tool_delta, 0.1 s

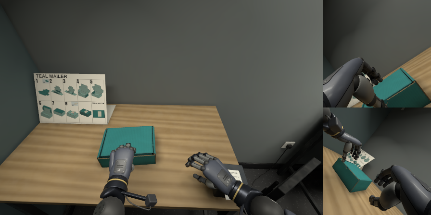R 112 510 260, -49 70 52, -49 -71 50, 35, tips 15 22 124, 21 72 125, 4 72 125, -12 73 122, -28 75 109. L -112 496 321, 1 71 71, -1 71 -71, 47, tips 8 11 122, 21 -51 125, 5 -50 125, -13 -48 121, -28 -48 109. Base. Camera 1521, 0 64 77, 100 0 0

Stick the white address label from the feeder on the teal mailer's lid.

R504477480489493506501t500500500i500500500m500500500r500500500l500500500 L500500500500500500499t500500500i500500501m500500500r500501500l500500500 B500500500
